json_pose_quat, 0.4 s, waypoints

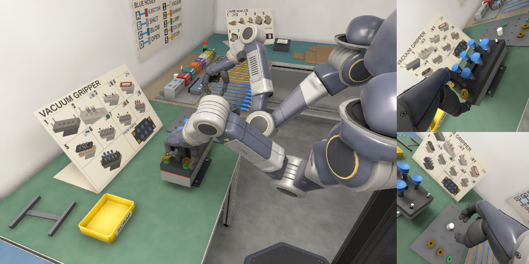R 490 -248 993, 1 0 -100, 98 21 1, 32, tips 15 23 124, 24 70 125, 7 70 126, -10 40 66, -21 39 60. L 453 91 935, 0 0 -100, -89 46 0, 36, tips 15 -22 124, 24 -72 126, 6 -72 126, -10 -40 66, -21 -39 59. Base. Camera 210 572 1411, 32 -75 -57, -92 -40 0
{"right": {"position": [0.490, -0.248, 0.993], "rotation": [0.002, 0.630, 0.776, 0.002], "gripper": 0.032, "thumb": [0.015, 0.023, 0.124], "index": [0.024, 0.070, 0.125], "middle": [0.007, 0.070, 0.126], "ring": [-0.010, 0.040, 0.066], "little": [-0.021, 0.039, 0.060]}, "left": {"position": [0.453, 0.091, 0.935], "rotation": [0.002, -0.522, 0.853, 0.001], "gripper": 0.036, "thumb": [0.015, -0.022, 0.124], "index": [0.024, -0.072, 0.126], "middle": [0.006, -0.072, 0.126], "ring": [-0.010, -0.040, 0.066], "little": [-0.021, -0.039, 0.059]}, "base": [0.000, 0.000, 0.000]}

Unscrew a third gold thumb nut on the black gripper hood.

{"right": {"thumb": [0.015, 0.024, 0.124], "middle": [0.007, 0.071, 0.126], "ring": [-0.010, 0.040, 0.065]}, "left": {"position": [0.453, 0.092, 0.935], "rotation": [0.000, -0.521, 0.854, 0.000], "gripper": 0.033, "thumb": [0.015, -0.024, 0.125], "index": [0.024, -0.069, 0.126], "middle": [0.006, -0.069, 0.126], "little": [-0.022, -0.039, 0.059]}}
